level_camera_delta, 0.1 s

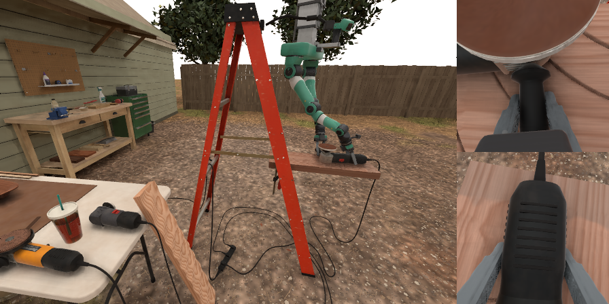R 855 531 1185, 49 87 -3, -10 2 -99, 64. L 679 525 1280, -4 86 -51, -99 2 10, 29. Base. Camera 1369, 0 37 93, 100 -1 0

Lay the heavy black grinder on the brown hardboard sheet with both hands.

R502461495498500500490 L501463496499500501472 B500500500
